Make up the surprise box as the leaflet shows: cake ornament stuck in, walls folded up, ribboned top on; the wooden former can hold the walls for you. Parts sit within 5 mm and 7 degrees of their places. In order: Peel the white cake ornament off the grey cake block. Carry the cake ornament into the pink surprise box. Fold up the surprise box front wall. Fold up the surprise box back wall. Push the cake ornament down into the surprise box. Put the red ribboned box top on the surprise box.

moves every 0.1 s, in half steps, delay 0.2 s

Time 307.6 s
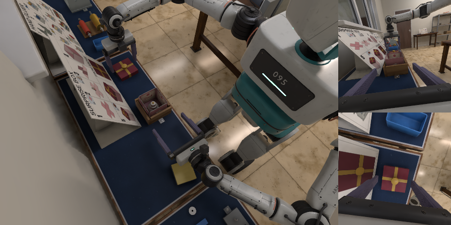C563 R452694405500600500580500560118e515620445 L507683324445521581583500556128e612660238

R502522502
R504524501500500500495
R502520498500500500495
R500514500500500500497
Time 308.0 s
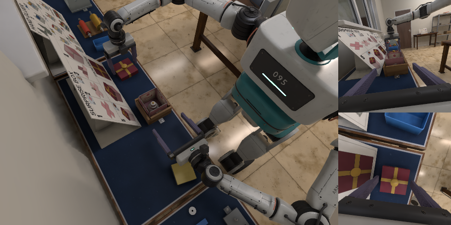C563 R452699405500600500580500561110e515621445 L507683324445521581583500556128e612660238

R500506500
hold
hold
R500500500500500500495
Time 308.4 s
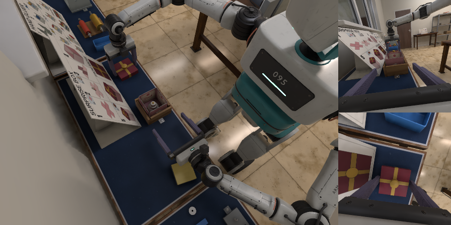C563 R453701405500600500580500561107e515622445 L507683324445521581583500556128e612660238

hold
R500500500500500500495
hold
R500500500500500500495
